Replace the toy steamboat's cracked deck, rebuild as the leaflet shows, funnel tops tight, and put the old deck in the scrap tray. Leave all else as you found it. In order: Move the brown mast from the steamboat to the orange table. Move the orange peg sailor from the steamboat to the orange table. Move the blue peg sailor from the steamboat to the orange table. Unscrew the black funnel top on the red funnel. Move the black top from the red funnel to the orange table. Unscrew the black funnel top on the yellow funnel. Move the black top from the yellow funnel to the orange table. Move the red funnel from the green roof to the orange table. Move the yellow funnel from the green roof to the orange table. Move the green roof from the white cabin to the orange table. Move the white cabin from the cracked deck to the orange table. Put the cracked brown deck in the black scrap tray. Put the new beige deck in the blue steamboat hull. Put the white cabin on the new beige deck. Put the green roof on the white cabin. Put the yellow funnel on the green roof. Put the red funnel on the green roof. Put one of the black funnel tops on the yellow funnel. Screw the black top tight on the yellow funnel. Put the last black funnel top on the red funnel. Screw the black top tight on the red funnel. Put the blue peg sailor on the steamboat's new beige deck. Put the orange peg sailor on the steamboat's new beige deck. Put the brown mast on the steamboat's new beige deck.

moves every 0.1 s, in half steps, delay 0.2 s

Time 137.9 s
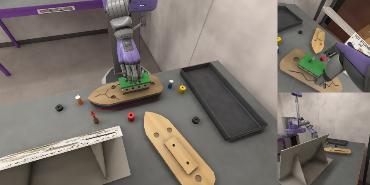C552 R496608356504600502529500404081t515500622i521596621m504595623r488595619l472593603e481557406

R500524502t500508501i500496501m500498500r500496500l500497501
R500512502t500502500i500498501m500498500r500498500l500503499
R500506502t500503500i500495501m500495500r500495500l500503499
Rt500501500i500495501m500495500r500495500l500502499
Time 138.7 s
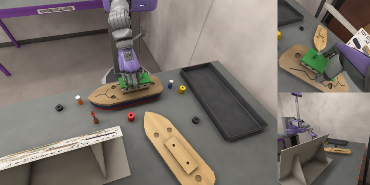C552 R496615356504600501529500404066t515507622i521587623m504588623r488587619l472594602e481562406

Rt500502500i500495500m500495500r500495500l500501500
Rt500503500i500495500m500495500r500495500l500502499
Rm500495500r500495500
Ri500501500m499500500r500501500l500499501
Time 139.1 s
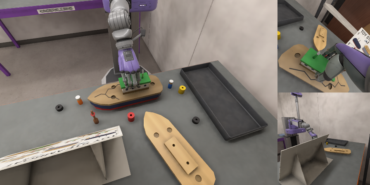C552 R496615356504600501529500404058t515510622i521582623m504582623r488581619l472596601e481562406

Rt500506499i500497500m500498499r500499500l500495502
Rt500514498i500493500m500496499r500498500l500492503
Rt501519497i500489500m500493499l500491503
Rm500493499r500497500l500491503
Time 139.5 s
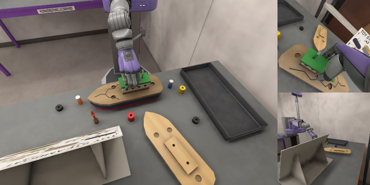C552 R496615356504600501529500404054t515511622i521581623m504581623r488581620l472593603e481562406

R498488502t501519497i499488499m500492499r500496500l501490503
R498472502l501490503
R498456502l500492502
R500444502i500489499r500496499l500495501
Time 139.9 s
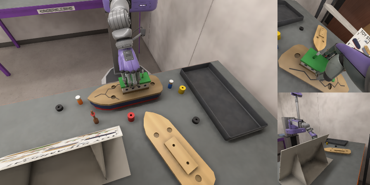C552 R496613356504600501529500404053t515512622i521580623m504580623r488581620l472581606e481560406

R499438504
R498436502
R490438498
R479440491
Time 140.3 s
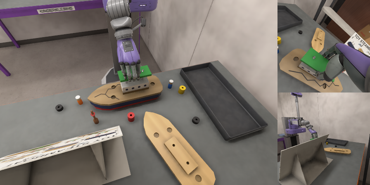C552 R496602356504600501529500404053t516512622i521580623m504581623r488580619l472576607e481551406

R455454477
R427476460
R407498450
R399510447t499519496
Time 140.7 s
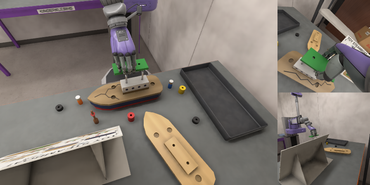C552 R488593352504600502529500404053t516512623i521580623m504580623r488580619l472576607e474544402

R399518447
R401522448500498500500
R401526448
R401528448
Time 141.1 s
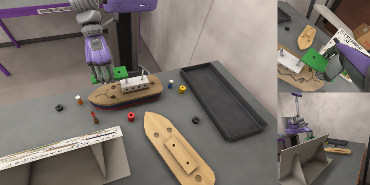C552 R468596341504600502530501405053t516512623i521580623m504580623r488580619l472576607e458547391

R403532450
R406538452t498518496
R408546453
R412554453
